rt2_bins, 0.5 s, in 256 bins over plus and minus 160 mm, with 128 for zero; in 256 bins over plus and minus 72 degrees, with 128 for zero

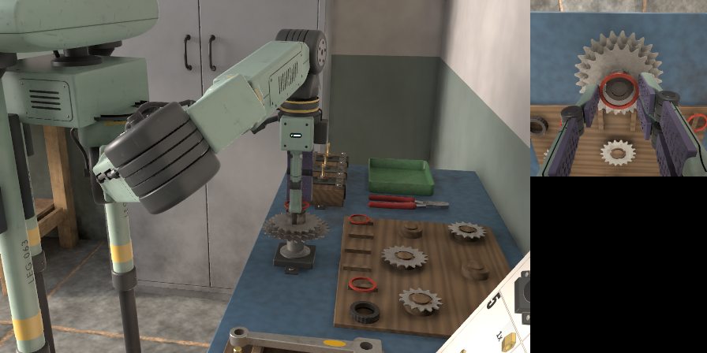R 505 95 114, 0 0 -100, -16 99 0, 40. Base. Camera 733 -738 459, -31 89 -34, 95 32 0

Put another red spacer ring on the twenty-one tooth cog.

0 128 128 123 128 128 128 180 128 128 128
